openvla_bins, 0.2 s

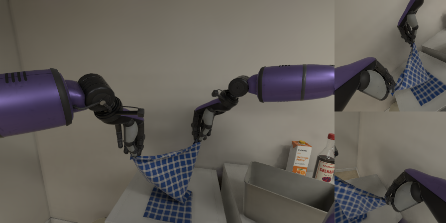R 176 142 826, -20 97 14, -41 -21 88, 0, tips 27 77 214, 36 99 219, 7 97 218, -22 95 213, -49 99 191. L -141 181 663, 2 95 32, -20 32 -93, 0, tips 27 -80 213, 37 -94 218, 8 -95 217, -22 -93 213, -49 -97 191. Head -34 12. Camera 640, 1 -98 -22

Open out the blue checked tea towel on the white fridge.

118 108 133 127 134 136 1 128 128 128 128 128 128 128 128 128 128 128 128 128 128 128 124 110 120 130 122 125 0 128 128 128 128 128 128 128 128 128 128 128 128 128 128 128 128 128
